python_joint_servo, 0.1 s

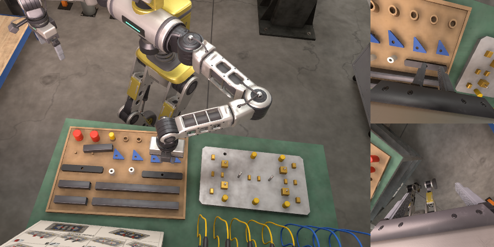R joints 83 53 -56 123 -78 116 -109, 343 -213 226, 0 0 -100, 0 -100 0, 110. L joints 84 88 -87 120 -92 87 -111, 335 381 94, 0 0 -100, -60 80 0, 30. Torso joints 406. Base. Camera 639 666 1032, -42 -31 -85, -66 75 6
right.servo_j([1.445, 0.927, -0.982, 2.146, -1.358, 2.019, -1.898])
right.gripper.move(0.110)
left.servo_j([1.467, 1.529, -1.523, 2.099, -1.606, 1.527, -1.932])
left.gripper.move(0.030)
torso.move(0.406)
base.move(0.000, 0.000, 0.000)

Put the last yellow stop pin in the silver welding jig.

right.servo_j([1.439, 0.931, -0.984, 2.150, -1.363, 2.013, -1.900])
left.servo_j([1.519, 1.388, -1.577, 2.140, -1.609, 1.522, -1.751])
left.gripper.move(0.034)
torso.move(0.408)
